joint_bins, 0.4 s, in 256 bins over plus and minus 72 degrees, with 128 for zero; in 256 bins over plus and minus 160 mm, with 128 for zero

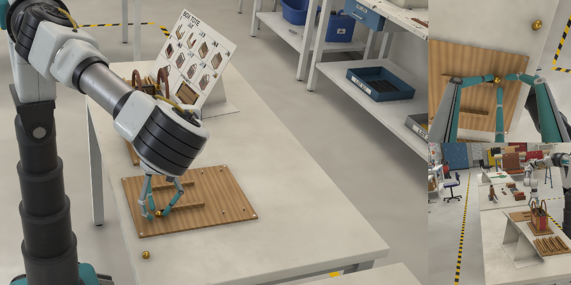R joints 68 73 -104 132 -120 69 93, 252 -250 14, 0 1 -100, -89 46 0, 31, tips 0 -23 199, 19 11 199, -19 11 199. Torso joints 476. Base. Camera -138 -1256 909, 41 75 -53, 90 -43 8

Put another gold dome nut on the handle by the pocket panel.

128 127 128 129 127 130 131 26 128 134 127 123 124 127 133 124 127 128 128 128 128
